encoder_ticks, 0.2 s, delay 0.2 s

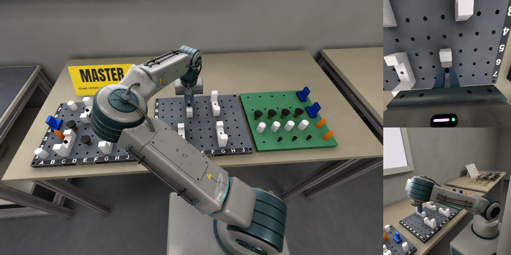R joints -66 63 -79 102 65 75 145, 548 153 60, 0 1 -100, -7 100 1, 10. Torso joints 493. Base. Head -1 54. Camera -4 149 644, 58 -1 -81, -1 -100 0
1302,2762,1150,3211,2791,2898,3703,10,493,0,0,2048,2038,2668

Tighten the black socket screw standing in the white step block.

1302,2763,1150,3211,2792,2898,3710,0,493,0,0,2048,2037,2667
